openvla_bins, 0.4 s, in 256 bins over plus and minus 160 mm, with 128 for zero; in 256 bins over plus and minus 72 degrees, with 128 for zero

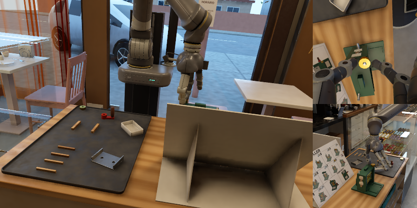R 109 -25 851, -9 92 39, 38 -33 86, 33, tips 0 -30 176, 30 119 162, 0 27 178, -30 124 157. Base. Camera 464, 9 -92 -39

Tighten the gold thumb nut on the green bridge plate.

128 128 128 130 105 118 56 128 128 128 128 129 126 128 128 128 128 128 128 128 128 128
